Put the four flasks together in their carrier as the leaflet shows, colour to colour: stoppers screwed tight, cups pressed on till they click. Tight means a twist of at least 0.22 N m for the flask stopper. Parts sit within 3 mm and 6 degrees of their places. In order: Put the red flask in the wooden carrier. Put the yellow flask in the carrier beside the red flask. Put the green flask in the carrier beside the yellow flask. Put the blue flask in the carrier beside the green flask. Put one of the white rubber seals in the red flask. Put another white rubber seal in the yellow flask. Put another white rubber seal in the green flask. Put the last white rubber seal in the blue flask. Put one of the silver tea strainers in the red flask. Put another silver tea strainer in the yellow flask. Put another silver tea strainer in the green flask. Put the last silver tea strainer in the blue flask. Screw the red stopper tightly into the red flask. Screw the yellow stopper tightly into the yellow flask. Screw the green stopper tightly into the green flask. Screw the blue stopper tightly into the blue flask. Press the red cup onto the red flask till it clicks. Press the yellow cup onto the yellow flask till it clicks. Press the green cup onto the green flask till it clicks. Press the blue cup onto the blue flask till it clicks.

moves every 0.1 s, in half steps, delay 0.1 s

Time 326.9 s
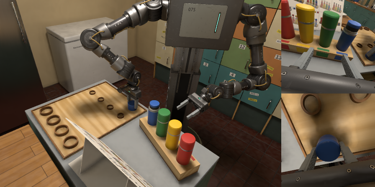C535 R492689489500600500433500574058e437583488 L558662441417537458454500589074e677638491

R500458500500500500490
R500442500
R500440500
R500458500
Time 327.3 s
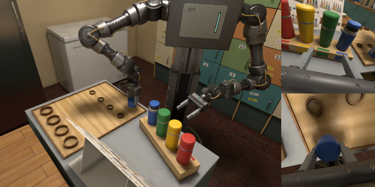C535 R492679489500600500433500574058e436578488 L558662441417537458454500589074e677638491

hold
hold
hold
hold
hold
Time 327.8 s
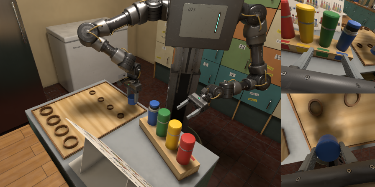C535 R491677489500600500433500574058e435577487 L558662441417537458454500589074e677638491

R503490486
R505478468
R508464444
R511454427
R516442415
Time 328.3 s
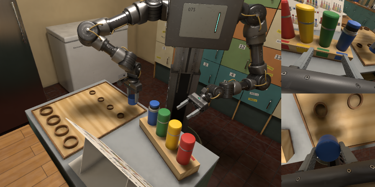C535 R492672482500600500433500574058e438572481 L558662441417537458454500589074e677638491

R520434413e529440435
R524428417
R527424421
R527416427
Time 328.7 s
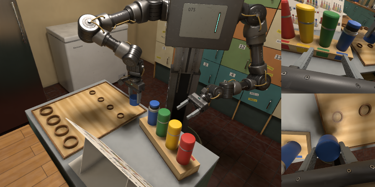C535 R496659465500600500433500574058e443560469 L558662441417537458454500589074e677638491

R525412435
R530412443
R540420448e544430458
R562442453e558448445
